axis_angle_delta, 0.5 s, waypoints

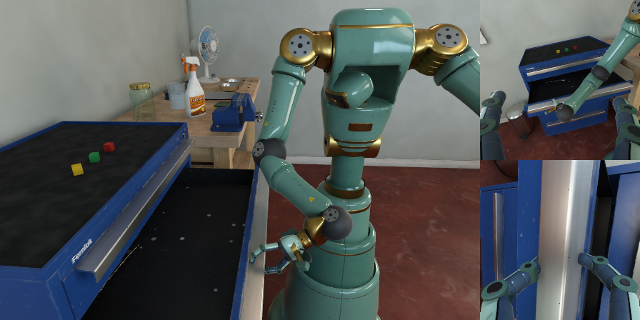R 409 -249 64, 24 -84 -48, 13 -46 88, 23, tips 0 -15 96, 0 19 96. L 376 120 419, -13 -98 -16, -96 16 -23, 83, tips 0 50 96, 0 -49 97. Camera 859 -224 496, -91 -12 -41, -12 99 -2

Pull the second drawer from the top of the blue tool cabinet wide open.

right position: -0.1 9.6 0.0; rotation: 0.95 0.29 0.13 1.3; gripper: 0.9; thumb: 0.0 2.8 -1.8; index: 0.0 -4.0 -3.1
left position: 0.0 0.0 0.0; rotation: -0.66 -0.74 0.16 0.1
